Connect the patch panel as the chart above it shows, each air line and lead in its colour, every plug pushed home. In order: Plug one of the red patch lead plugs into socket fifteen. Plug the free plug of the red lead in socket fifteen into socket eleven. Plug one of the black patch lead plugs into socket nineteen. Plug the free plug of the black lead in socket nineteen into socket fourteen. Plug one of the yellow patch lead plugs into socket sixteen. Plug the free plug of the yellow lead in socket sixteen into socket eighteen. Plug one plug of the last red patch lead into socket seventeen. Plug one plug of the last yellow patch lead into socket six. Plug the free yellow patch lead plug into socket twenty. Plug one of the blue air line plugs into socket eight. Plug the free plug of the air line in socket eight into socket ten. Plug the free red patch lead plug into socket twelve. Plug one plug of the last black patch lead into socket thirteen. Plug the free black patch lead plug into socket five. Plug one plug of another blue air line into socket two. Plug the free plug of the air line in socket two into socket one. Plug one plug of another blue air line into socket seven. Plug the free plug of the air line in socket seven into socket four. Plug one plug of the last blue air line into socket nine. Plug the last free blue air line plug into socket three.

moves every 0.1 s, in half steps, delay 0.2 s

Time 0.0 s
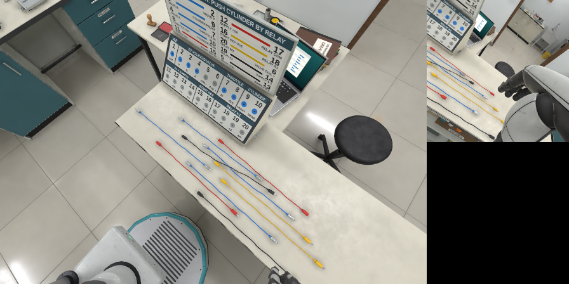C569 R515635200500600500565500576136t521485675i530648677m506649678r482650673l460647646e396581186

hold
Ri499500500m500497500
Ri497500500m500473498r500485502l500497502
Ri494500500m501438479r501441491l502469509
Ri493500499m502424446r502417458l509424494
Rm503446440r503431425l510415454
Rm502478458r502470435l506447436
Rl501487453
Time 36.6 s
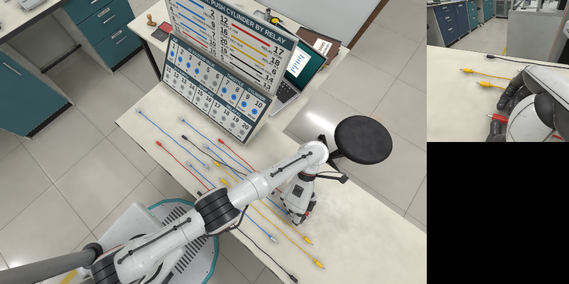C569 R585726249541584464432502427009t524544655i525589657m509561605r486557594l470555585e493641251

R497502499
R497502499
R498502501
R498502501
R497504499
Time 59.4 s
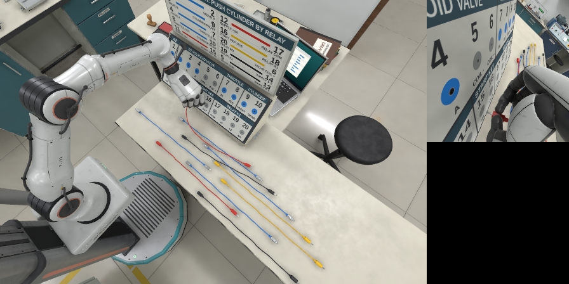C569 R464709378495600495574500433000t525553654i526579656m509565588r486561579l468559572e390606317

hold
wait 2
R500498500
hold
R500498500
R500498500
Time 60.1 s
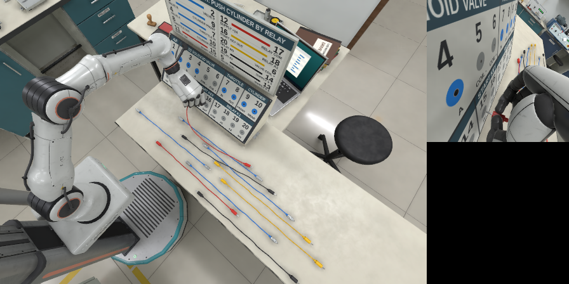C569 R464709379496600495574500433000t525553654i526579656m509565588r486561579l468559572e390607317

R500498500
R502500499
R502500499
R502500499
R502498499
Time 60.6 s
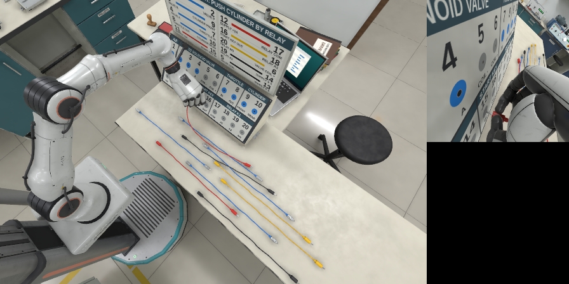C569 R464709379495600495574500433000t525553654i526579656m509565588r486561579l468559572e390607317

R502498499
R500498500
R500500500
R503500501
hold
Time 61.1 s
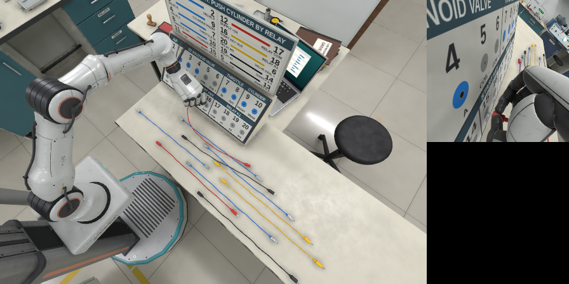C569 R464709380495600495574500433000t525553654i526579656m509565588r486561579l468559572e390608318

Rt502511495i502489494m500499501
Rt503514493i503487492
Rt503516492i503485491
Rt503518490i503482489
Rt503521489i503480488
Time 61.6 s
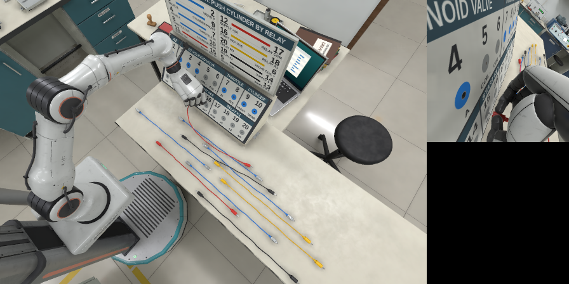C569 R465709380496600495574500433000t525553654i526579656m509564589r486561579l468559572e391608318

Rt504523488i504478486
hold
Rt504523487
Rt504521488i504480487m500500499
Rt504516491i503484490m500501498r499501498l501501499
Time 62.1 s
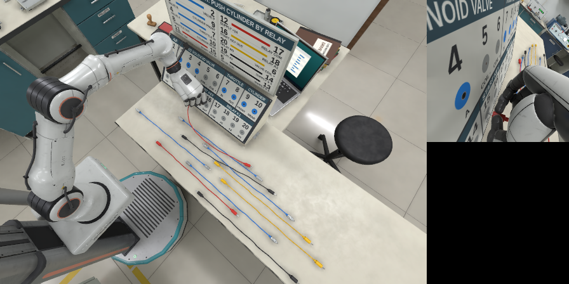C569 R465709380496600495574500433000t524553655i526579657m509564589r486561579l468559572e391608318

Rt503512494i502488493m500501497l500501499
Rt503514493i503487492m500501499
R502498499t503516492i503485491m500500501r500500501l501499501
R503498501t503512494i503489493m500500501r500501500l501500500
Ri502488493r500500501l501500501
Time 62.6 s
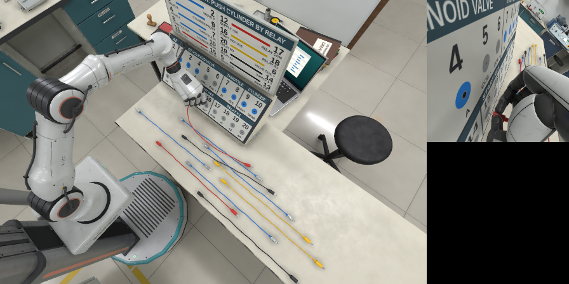C569 R465709380496600495575500433000t525553655i526578656m510565587r485562578l468560571e391608318

R503500501t503515493i503486492
R503500503t504517491i503484490m500499501l501499501
Rt504520490i504482489
R503500503t504522488i503479487
Rt505523487i504478486
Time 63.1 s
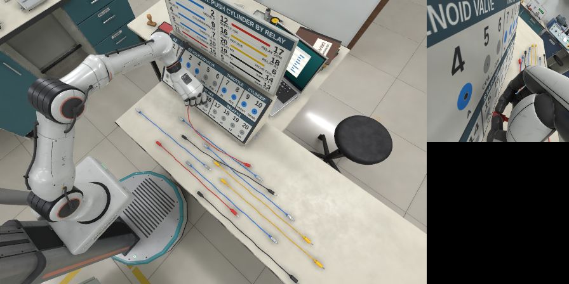C569 R465709380495600495574500433000t525553654i527579656m510564588r485562579l468560572e391609318

R503500501t505523487i505479486
R503500501
R503502501
hold
R505502502
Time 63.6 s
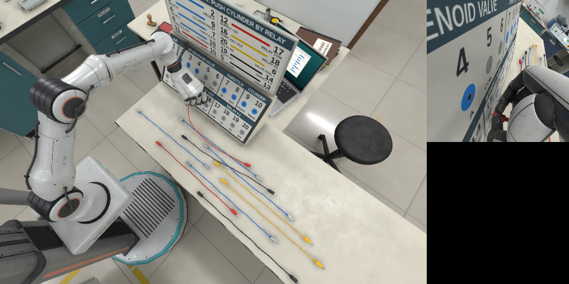C569 R465710381495600495574500433000t524553654i526579656m510564589r485562579l468559572e391609319

hold
R506504504
hold
R506504504
hold
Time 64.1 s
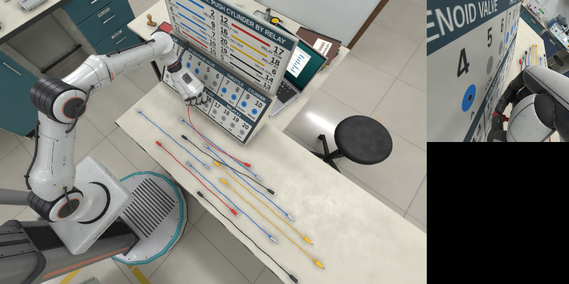C569 R466710381495600495574500433000t524553654i526579656m510564589r485562579l468559572e391610319

R503504503
R504504505
hold
hold
hold
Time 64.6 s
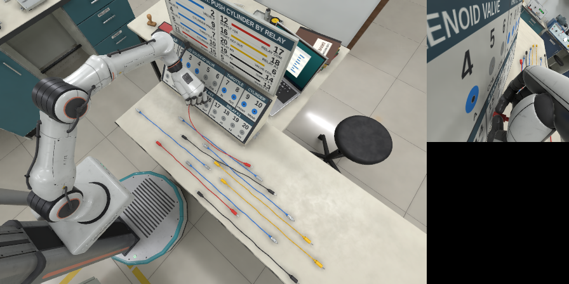C569 R466710382496600495574500433000t524553654i526579656m510564589r485562579l468559572e392610320

R503502501
hold
hold
R503504503
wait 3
R503504503
hold
R505504502
hold
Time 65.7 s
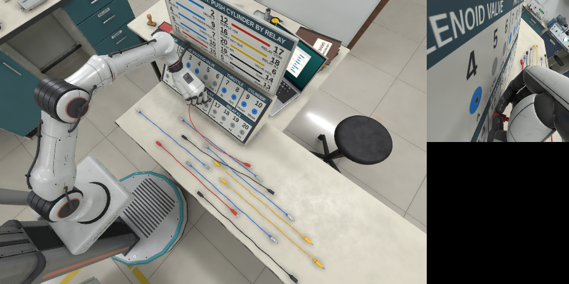C569 R467711382496600495574500433000t524553654i526579656m510564589r485562579l468559572e392611320

hold
hold
R506504504
hold
Rt504522487
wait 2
R503504503
R503504501
R502502499
hold
R501500497
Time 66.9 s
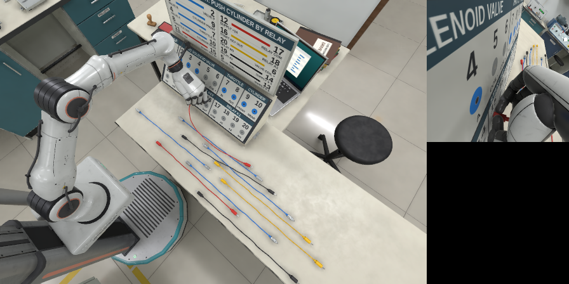C569 R467711382496600495574500433000t524553654i526579656m510564589r485562579l468559572e392611320

R499500498
R499500496
R499498496
hold
Rt503519490i504482489r500500499
Rt502515493i503486492m500501498r500501498l500501498
Rt502510495i502490494
Ri502490495m500501499l500501500
Rm500500501r500500501l501500501
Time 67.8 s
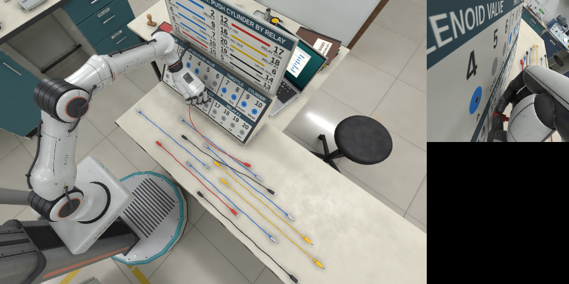C569 R466711382495600495574500433000t524553654i526579656m510564588r486562578l468560571e392611320

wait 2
Rt501505498i501495498
Rt499500500i500499500m500500499r500500499l499500500
Rt500499500i500501500
Rt500498500i500502500
Rt500498500i500502500l501500500
Rt500497500i499503500m500500501r500500501
Rt500493501i499508500m500498507r500499502l502497503
Rt500494500i499508500m499500509r500497508l502497508
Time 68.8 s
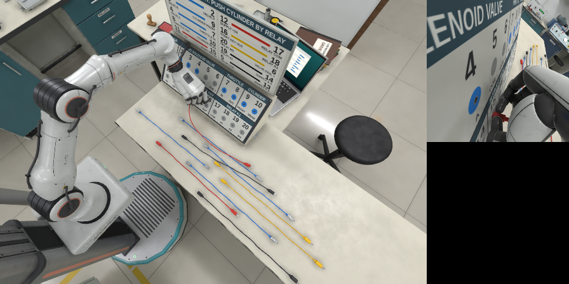C569 R466711382495600495574500433002t524550655i526581657m510565587r486562578l467560571e392610320

Rt500497500i499505500m499499508r500496511l502496507
Ri500501500m500500509r500499507l501498507
Rt500501500i500499500m500500505r499501505l501499506
Rm500500503r500500503l500501504
Rm500500503l500500503
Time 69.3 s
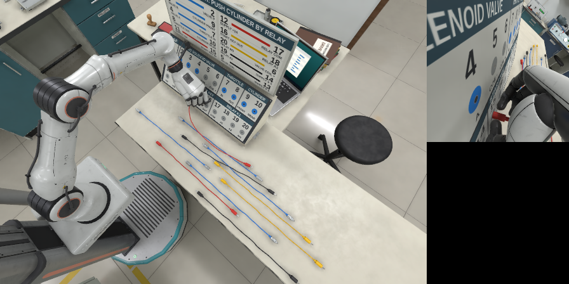C569 R466711382495600495574500433011t524544655i525589657m509563598r486558589l470556579e392610320

Rr500499502
Rm500500503r500499502
R500490500m500499502
R503474503
R503456501
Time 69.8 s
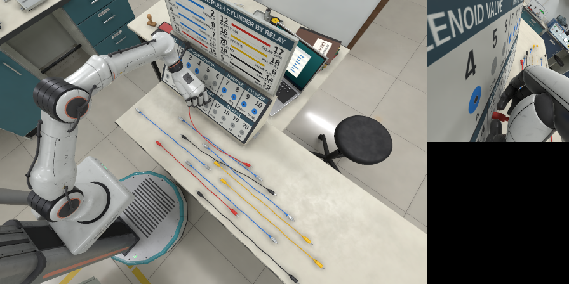C569 R466711382496600495574500433009t524545655i525589657m509563604r486558593l469555584e392610320

R497444493m500500501
R494444479500504500500
R501452463503508497500
R511468451504514494500
R518478442505518492500
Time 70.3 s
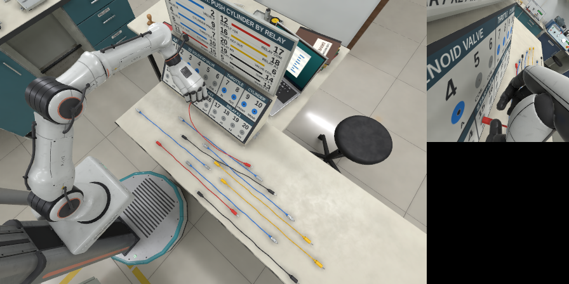C569 R466698380496600496573500432009t524545655i525589657m509562605r486557593l470555584e390604315

R521488438505520490500
R525494437505522490500
R526496441505522490500
R528498440506522489500
R528500440506522489500
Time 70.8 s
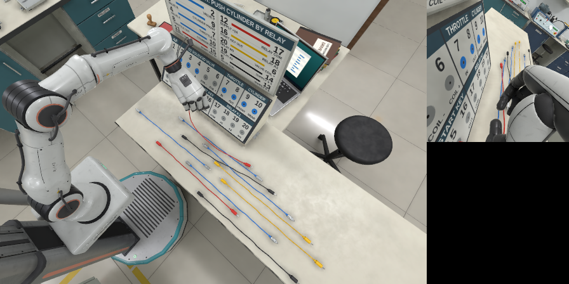C569 R471694366504600501561498421009t524545655i525589657m509562605r486557593l470555584e389599307

R529502442505522490500
R532504443505524490500
R532506445505524490500
R533506447504522488500
R535506446501524487500
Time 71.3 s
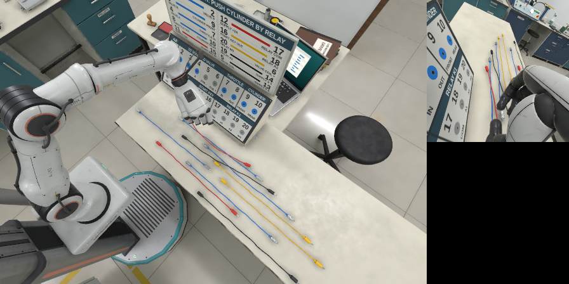C569 R480695350514599505543498410009t524545655i525589657m509562605r486557593l470555584e390595301

R535506446502524489500
R536508450502524489500
R537508451501524487500
R540510453501524487500
R538510455499526487500
